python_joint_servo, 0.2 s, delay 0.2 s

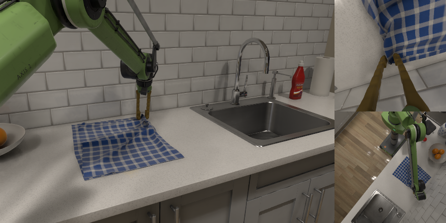R joints -51 65 116 6 79 -30, 659 810 933, 2 21 -98, -99 17 1, 20. Torso joints 359. Camera 251 -263 1352, 42 85 -33, 90 -44 1
arm.servo_j([-0.896, 1.142, 2.024, 0.103, 1.383, -0.519])
arm.gripper.move(0.020)
torso.move(0.359)

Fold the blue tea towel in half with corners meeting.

arm.servo_j([-0.895, 1.143, 2.023, 0.105, 1.384, -0.520])
arm.gripper.move(0.008)
